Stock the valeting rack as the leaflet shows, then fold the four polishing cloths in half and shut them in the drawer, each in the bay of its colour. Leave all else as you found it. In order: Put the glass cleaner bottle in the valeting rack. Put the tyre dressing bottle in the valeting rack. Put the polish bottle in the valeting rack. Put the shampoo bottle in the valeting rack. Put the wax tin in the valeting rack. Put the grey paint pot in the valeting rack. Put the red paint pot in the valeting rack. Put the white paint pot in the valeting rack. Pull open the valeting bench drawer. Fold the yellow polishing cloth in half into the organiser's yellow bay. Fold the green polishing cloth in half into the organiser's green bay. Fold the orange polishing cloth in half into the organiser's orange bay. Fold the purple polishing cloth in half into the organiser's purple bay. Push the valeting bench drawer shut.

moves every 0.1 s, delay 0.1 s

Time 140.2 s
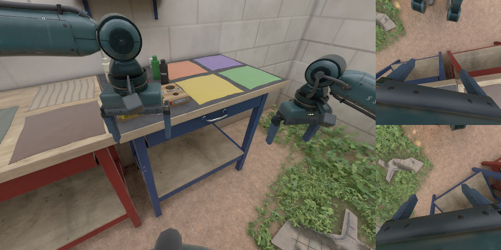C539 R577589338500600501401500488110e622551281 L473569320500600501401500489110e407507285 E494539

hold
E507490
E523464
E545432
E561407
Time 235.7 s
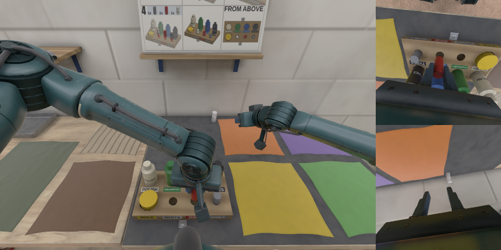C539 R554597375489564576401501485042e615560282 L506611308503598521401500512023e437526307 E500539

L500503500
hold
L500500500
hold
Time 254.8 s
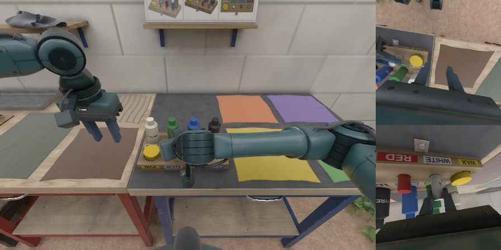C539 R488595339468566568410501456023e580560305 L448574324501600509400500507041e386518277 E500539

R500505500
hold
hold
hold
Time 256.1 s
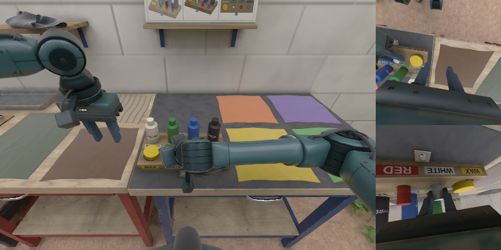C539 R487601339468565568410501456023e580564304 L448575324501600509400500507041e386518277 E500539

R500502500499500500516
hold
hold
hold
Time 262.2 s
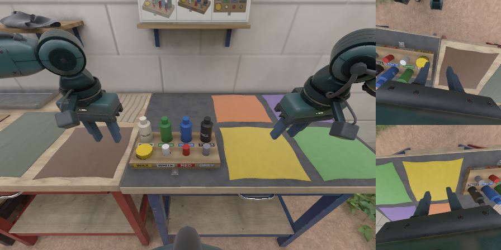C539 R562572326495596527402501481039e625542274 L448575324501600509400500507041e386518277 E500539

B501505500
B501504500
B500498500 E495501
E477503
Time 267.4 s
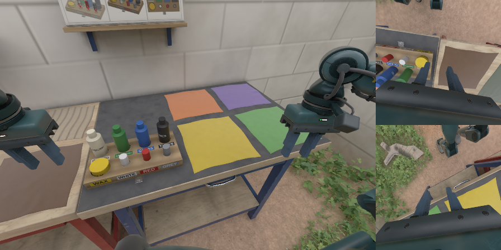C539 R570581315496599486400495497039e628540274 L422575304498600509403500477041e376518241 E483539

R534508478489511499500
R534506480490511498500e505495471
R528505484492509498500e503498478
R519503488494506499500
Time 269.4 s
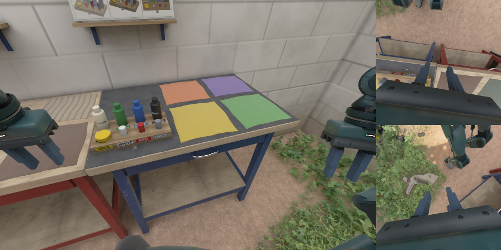C539 R590585303493594468402500519039e631537257 L422574304498600509403500477041e376518241 E483539

hold
hold
hold
hold
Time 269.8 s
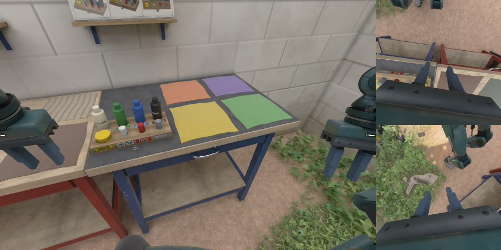C539 R590585303493594468402500519039e631537257 L422574304498600509403500477041e376518241 E483539

hold
R499501501
R496502503501502501500
R492505505501504502500
R487507508502506503500
R483509511502509503500
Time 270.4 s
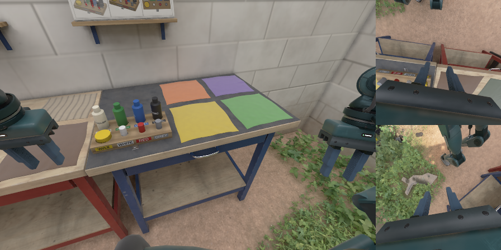C539 R588586304491595469402498522039e631537257 L422574304498600509403500477041e376518241 E483539

R478511512502511504500
R474513514503513506500
R470514516503515507500
R467515517502518508500
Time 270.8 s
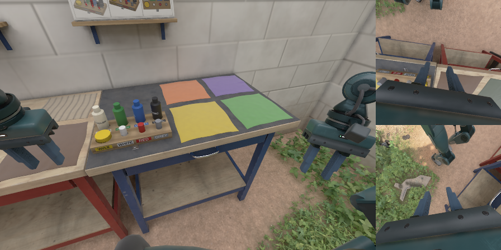C539 R579591309481595474407491537039e631538261 L422574304498600509403500477041e376518241 E483539

R463515518500520509500
R459515519499522511500
R456514520498525512500
R455513520496527514500
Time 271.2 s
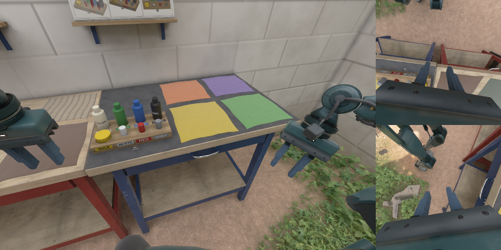C539 R563597317462591482424480562039e630539268 L422574304498600509403500477041e376518241 E483539

R455513520494528515500
R455512520492530516500
R455510520489532517500
R456509519487533519500
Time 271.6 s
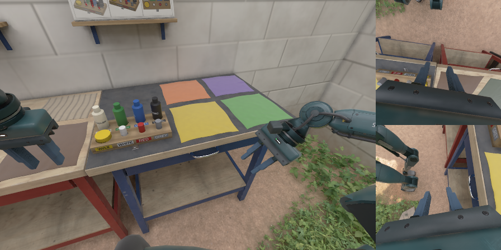C539 R543603325440580495460475588039e628542275 L422574304498600509403500477041e376518241 E483539

R460508519485533520500
R464508519483533520500
R468508519481534521500e492518513
R473509518479534522500e493521510
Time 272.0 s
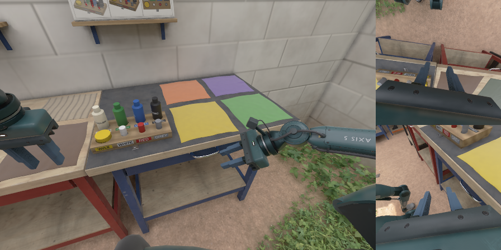C539 R524607335420558516518498598039e624549284 L422574304498600509403500477041e376518241 E483539

R479510517478533523500
R484510517479533523500
R489512515479533523500e491519509
R495514512479531523500e491520507
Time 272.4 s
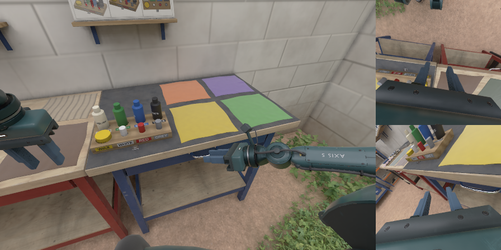C539 R515611342418540541556540573039e620558288 L422575304498600509403500477041e376518241 E483539

R500515510480530523500e492520505
R504516508481529522500e492519504
R507516505482528521500e491519503
R510518502484526520500e492519501
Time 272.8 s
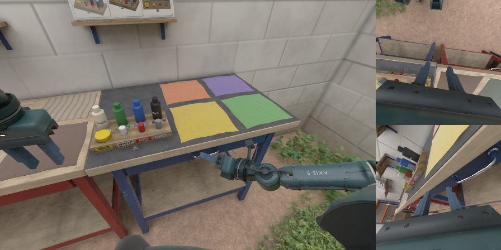C539 R515617346428531562560572535039e617564289 L422574304498600509403500477041e376518241 E483539

R512518500486525519500e493518500
R514517498488523517500e493517499
R514516496489521515500e494515498
R514515495491519514500e494514498
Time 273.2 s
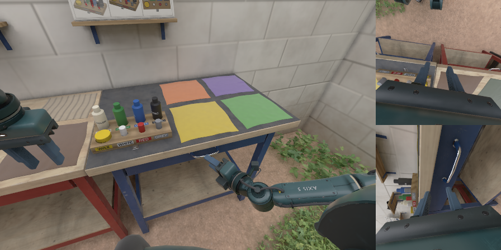C539 R520624346446528579542591497039e614572289 L422574304498600509403500477041e376518241 E483539

R512513494493517512500e494512498
R511512493494515510500e495511498
R510509494495512509500e496508498
R508507495496510507500e497507498
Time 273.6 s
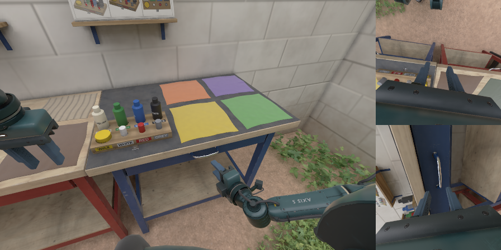C539 R526630343462529588521595477039e612577288 L422574304498600509403500477041e376518241 E483539

R506505496498507505500e498505499
R504503497499504503500
R502501499499502501500
hold
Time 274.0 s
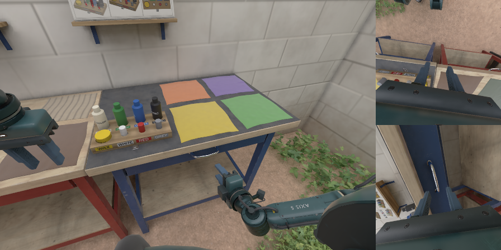C539 R529632342469530590511595472039e611579288 L422574304498600509403500477041e376518241 E483539

hold
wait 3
R500500501
hold
hold
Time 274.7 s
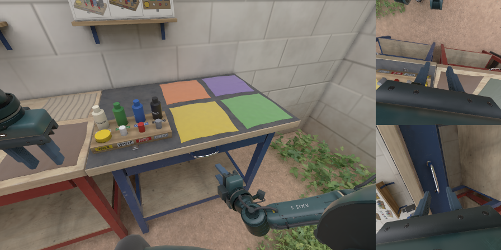C539 R529632342470531590511595471039e611579288 L422574304498600509403500477041e376518241 E483539

R499501501500500500508
R497502506
R496504512
R495506518
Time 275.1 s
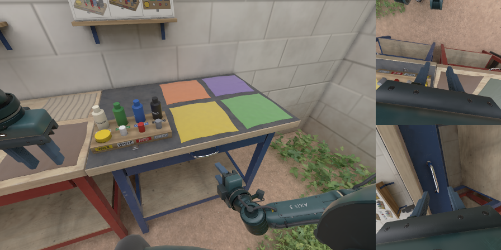C539 R528633343470531590511595471047e610580288 L422574304498600509403500477041e376518241 E483539

R494508521
R493509523
R493508524
R492506524
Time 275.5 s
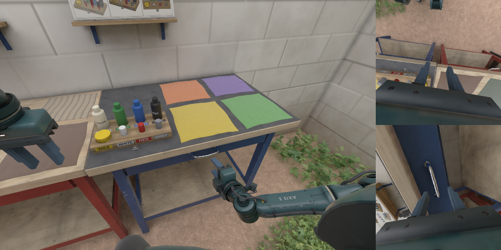C539 R525637353470531590511595471047e605583292 L422574304498600509403500477041e376518241 E483539

R492505524
R493504525
R493502525e488501511
R494501519
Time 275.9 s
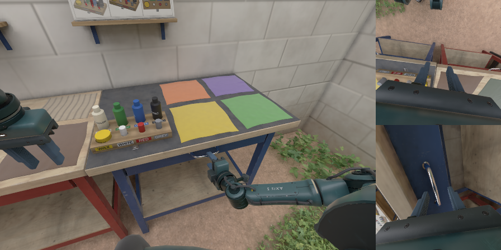C539 R522638362470531590510595471047e601585294 L422574304498600509403500477041e376518241 E483539

R496500512
R499500506
hold
hold
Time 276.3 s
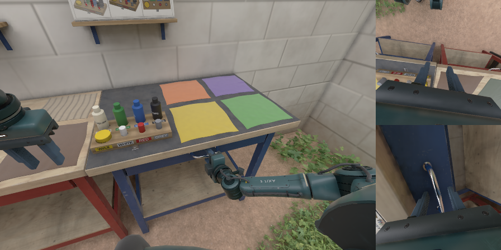C539 R520639368470531590511595471047e598585297 L422575304498600509403500477041e376518241 E483539

R500500500500500500460
R500500500500500500460
R500500500500500500460
R500500500500500500464
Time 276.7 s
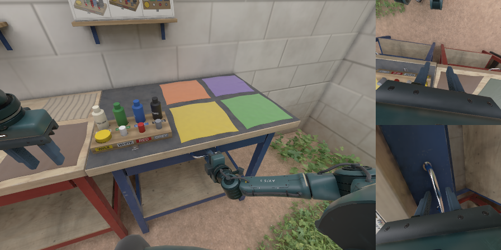C539 R520639368470531590511595471032e598585297 L422575304498600509403500477041e376518241 E483539

hold
hold
hold
hold
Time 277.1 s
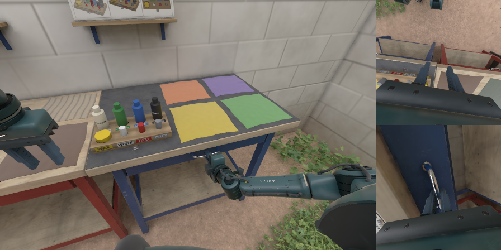C539 R521639368470531590510595471011e598585297 L422574304498600509403500477041e376518241 E483539

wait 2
R501500494
R503501487
R505500478
R508499470
R509499465
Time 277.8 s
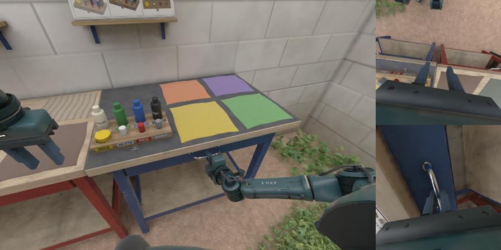C539 R522639365470530591510595472011e600585295 L422575304498600509403500477041e376518240 E483539

R508498468
R507499473
R506499474
R506498472e509496493
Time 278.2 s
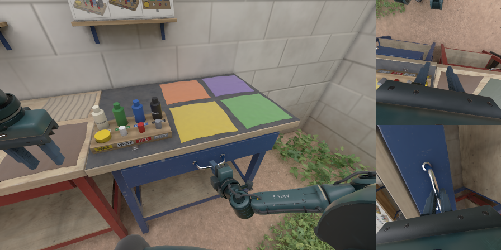C539 R525639353470531590510595471011e605584290 L422575304498600509403500477041e376518241 E483539

R506497471e508495494
R506497472
R506497472
R506497472
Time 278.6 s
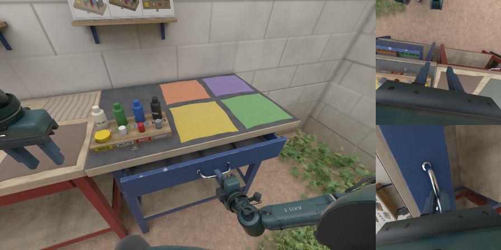C539 R529639342470531590510595471011e609582287 L422574304498600509403500477041e376518241 E483539

R507498473
R506498473
R506499473
R506499472
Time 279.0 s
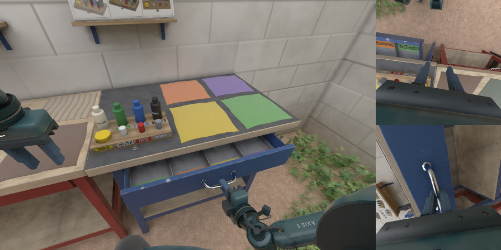C539 R532639331470531590510595471011e612582283 L422575304498600509403500477041e376518241 E483539

R506499472
R506499471
R505499472
R504499477e502500496
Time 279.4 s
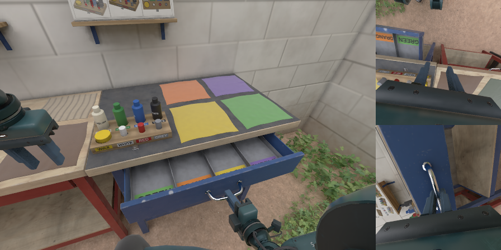C539 R536639319470530590510595471011e615581278 L422575304498600509403500477041e376518241 E483539

R502499483
R499499490
R498499495
hold
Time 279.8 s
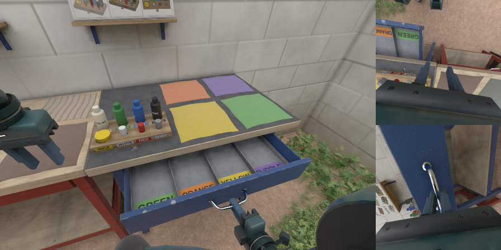C539 R538639314470530591510595471011e615581278 L422574304498600509403500477041e376518241 E483539

hold
R499499493
R500499488
R502499483
R503498481
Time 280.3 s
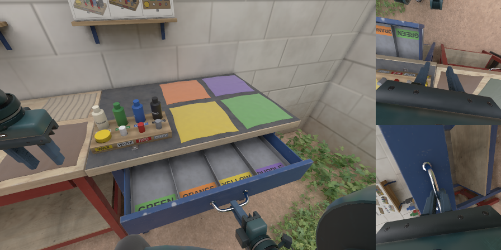C539 R539639311470530591510595471011e615581277 L422574304498600509403500477041e376518241 E483539

R503498480
R502498481
R502499484
R501499488
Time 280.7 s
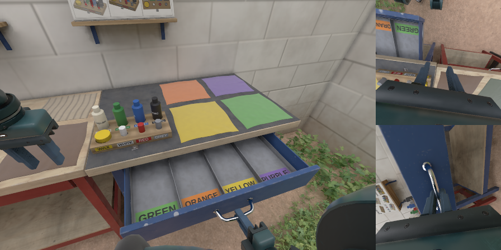C539 R541639305470530590510595471011e616581275 L422574304498600509403500477041e376518241 E483539

hold
hold
hold
R501499488
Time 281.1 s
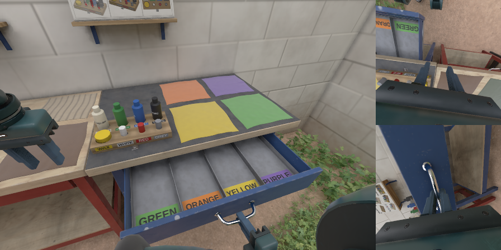C539 R542639303470530590510595471011e617581274 L422574304498600509403500477041e376518241 E483539

R504499479
R506499473
R506498476
R503498485
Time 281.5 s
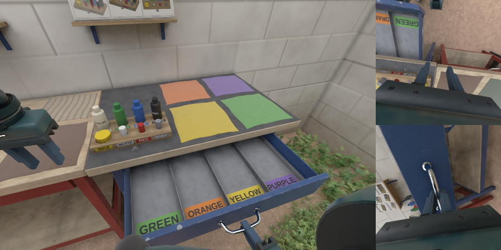C539 R544639296470530591510595471011e617581272 L422574304498600509403500477041e376518241 E483539

hold
hold
hold
R501498491
R503498483
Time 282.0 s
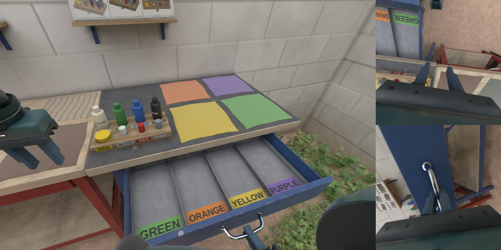C539 R545639293470531590510595471011e618581271 L422574304498600509403500477041e376518241 E483539

R505498476e499503495
R505499477
R502499485
hold
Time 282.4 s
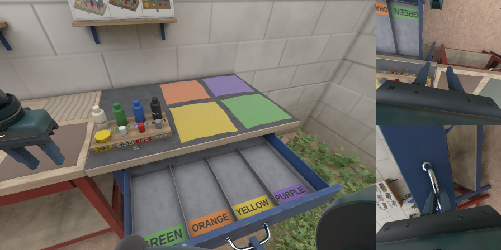C539 R547639286470530590510595471011e618582269 L422575304498600509403500477041e376518241 E483539

hold
hold
R498499498500499499535
hold
hold
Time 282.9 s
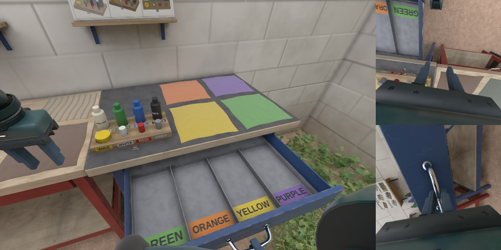C539 R547639285470530590511595472019e618583268 L422575304498600509403500477041e376518241 E483539

R500501500500500500500
hold
hold
hold
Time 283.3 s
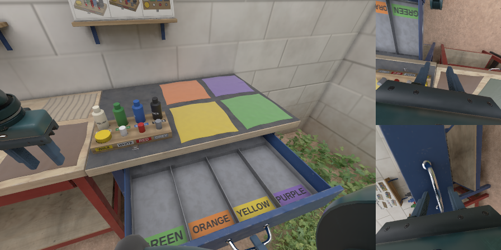C539 R547639285470530590511595472046e618583268 L422575304498600509403500477041e376518241 E483539

hold
R503498492
R507496483
R510493478
R512489480
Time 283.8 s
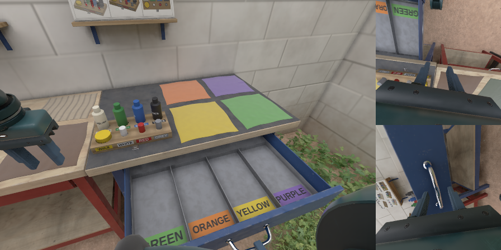C539 R549638280469530590511595471046e618583267 L422575304498600509403500477041e376518241 E483539

R514483488
R514478497
R512480501
R509485501
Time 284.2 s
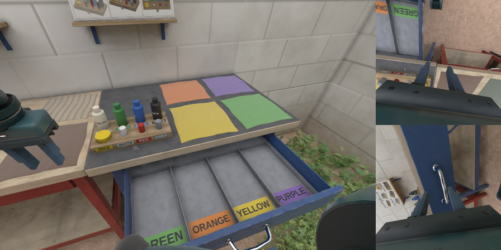C539 R555630276469531590511595471046e622577266 L422575304498600509403500477041e376518241 E483539

R505492501
hold
hold
hold
B501500499
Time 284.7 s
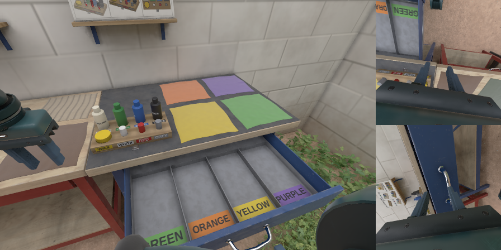C539 R556627277470530590511595471046e624572267 L422575304498600509403500477041e376518241 E483539

B501500497
B501499495
B500499494
B500498492
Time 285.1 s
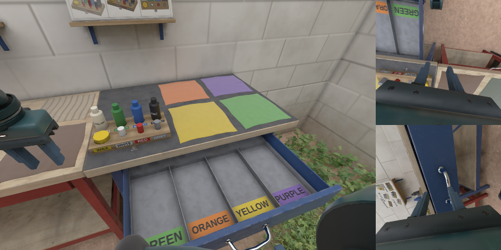C539 R556627277470530590511595472046e623573267 L422575304498600509403500477041e376518241 E483539

B501498490
B501498488
B501498487
B501498486
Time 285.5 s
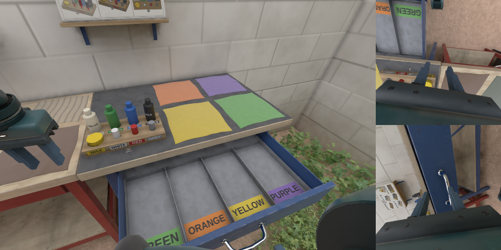C539 R556627277470530590511595471046e623573267 L422575304498600509403500477041e376518240 E483539

B501497485
B501497484
B501497483
B502497483
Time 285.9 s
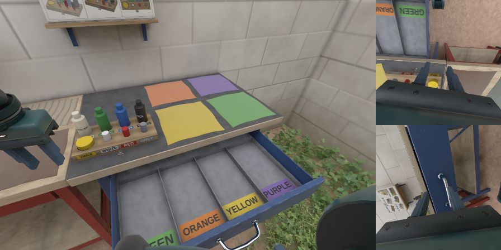C539 R556627277470530590511595472046e623573267 L422575304498600509403500477041e376518240 E483539

B502497483
B501497483
B499500504
B498502521
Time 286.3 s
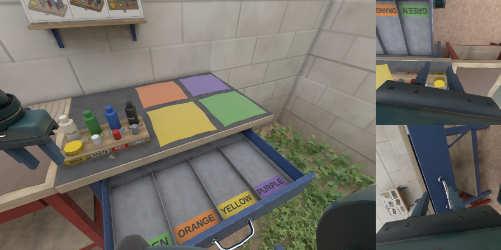C539 R556627276470530590511595471046e624573267 L422575304498600509403500477041e376518240 E483539

B498503525
hold
hold
hold
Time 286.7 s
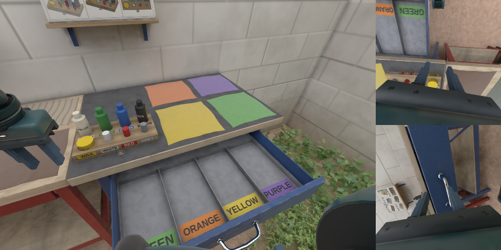C539 R556627277470530590511595472046e624573267 L422575304498600509403500477041e376518241 E483539

hold
hold
hold
hold
hold
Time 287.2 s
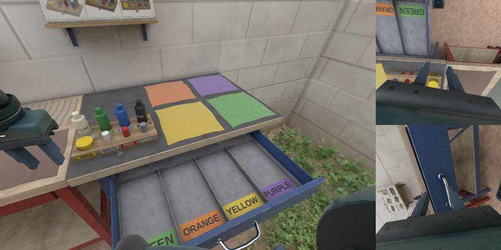C539 R556627277470530590511595472046e624573267 L422575304498600509403500477041e376518241 E483539

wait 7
B500500499
B500500498
B500500496
B500500494
B500501492
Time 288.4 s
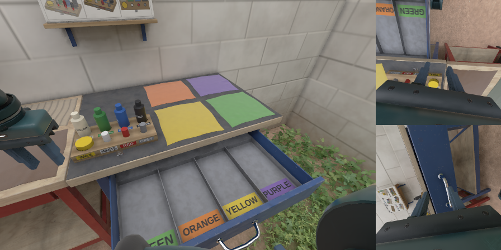C539 R556627277470530590511595472046e624573267 L422575304498600509403500477041e376518241 E483539

B500501491
B500501489
B500500487
B500501486
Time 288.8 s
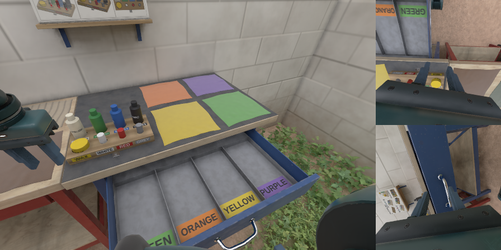C539 R556627277470530590511595472046e624573266 L422575304498600509403500477041e376518242 E483539

B500501485
B500501485
B500501484
B499501483
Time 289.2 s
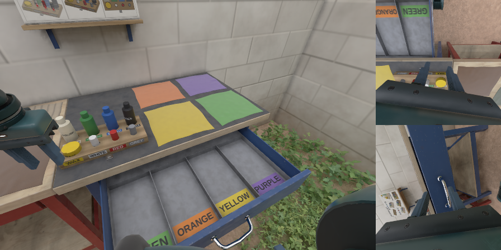C539 R556627277470530590511595472046e624573266 L422575304498600509403500477041e376518242 E483539

B499501482
B500501482
B500501482
B500501483
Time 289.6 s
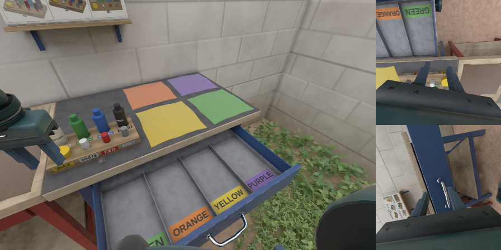C539 R556627277470530590511595472046e624573267 L422575304498600509403500477041e376518241 E483539

B500501484
B500501484
B500501484
B500501486
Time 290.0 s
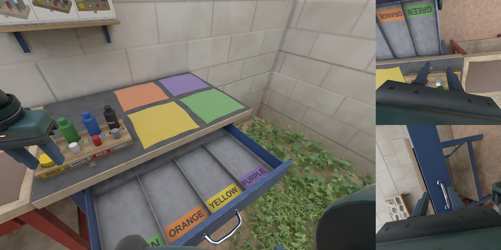C539 R556627277470530590511595472046e624573266 L422575304498600509403500477041e376518242 E483539

B500501487
B500500488
B500500490
B500500492
